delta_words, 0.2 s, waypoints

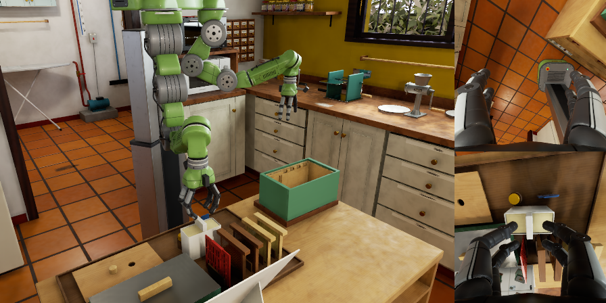R -91 567 921, 0 100 0, 84 0 54, 40, tips 18 -28 147, 18 28 147, -18 28 147, -18 -28 147. L 288 469 1630, 0 100 0, -40 0 -92, 126, tips 18 74 147, 18 -74 147, -18 -74 147, -18 74 147. Base. Camera 725, -1 38 93, 100 1 0

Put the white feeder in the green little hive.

R right 1 down 4 tipaway 0i500499500m500499500r500500500 B500500500
